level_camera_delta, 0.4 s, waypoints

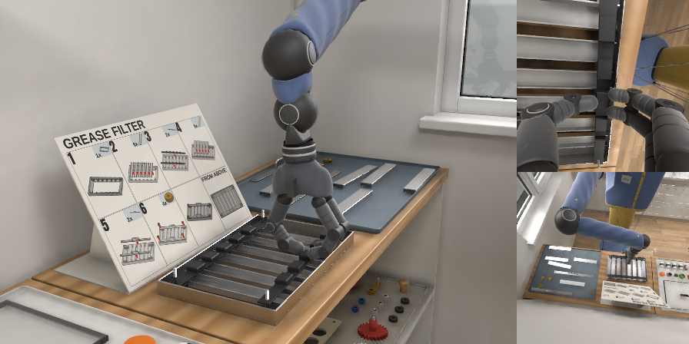R 86 441 987, 9 99 -5, 88 -10 -47, 14, tips 0 -19 159, 15 17 161, -15 18 160. Base. Camera 488, 0 28 96, 100 1 0

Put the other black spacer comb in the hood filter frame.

R500509500500500500486t500506497i500495498m500496498
